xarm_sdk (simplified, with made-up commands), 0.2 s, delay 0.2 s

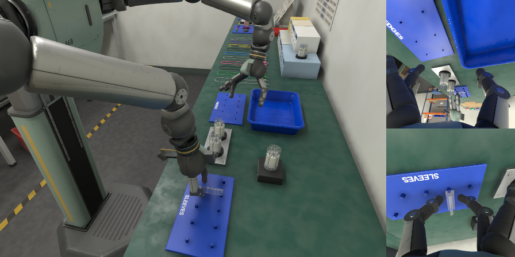R 560 -208 42, 20 12 -97, -1 99 12, 28, tips 0 -24 145, 23 102 129, 0 22 147, -23 102 129. L 643 202 105, -15 -34 -93, 92 -39 0, 105, tips 0 62 145, 23 -102 129, 0 -61 147, -23 -102 129. Base. Camera 664 -664 568, -21 79 -58, 97 24 -3
right.set_servo_cartesian([560.0, -208.5, 41.8, 173.1, 11.6, 179.4])
right.set_gripper_position(190)
right.move_thumb(0.0, -24.0, 145.1)
right.move_index(23.0, 102.3, 129.1)
right.move_middle(0.0, 21.9, 147.0)
right.move_ring(-23.0, 102.1, 129.3)
left.set_servo_cartesian([643.0, 201.7, 105.4, -179.7, 21.9, 67.4])
left.set_gripper_position(710)
left.move_thumb(0.0, 62.4, 145.1)
left.move_index(23.0, -102.4, 129.3)
left.move_middle(0.0, -60.5, 147.0)
left.move_ring(-23.0, -102.4, 129.2)
base.move(0.0, 0.0, 0.0)

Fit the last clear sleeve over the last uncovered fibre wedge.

right.set_servo_cartesian([561.1, -207.4, 34.1, 173.1, 11.7, 179.4])
right.set_gripper_position(187)
right.move_thumb(0.0, -23.6, 145.3)
right.move_index(23.0, 102.9, 128.7)
right.move_middle(0.0, 22.3, 146.7)
right.move_ring(-23.0, 102.3, 129.1)
left.set_servo_cartesian([642.9, 201.7, 105.9, -179.8, 21.9, 67.4])
left.set_gripper_position(715)
left.move_thumb(0.0, 62.8, 145.0)
left.move_index(23.0, -102.3, 129.4)
left.move_middle(0.0, -61.3, 146.9)
left.move_ring(-23.0, -102.3, 129.3)
base.move(-0.1, 0.2, 0.0)
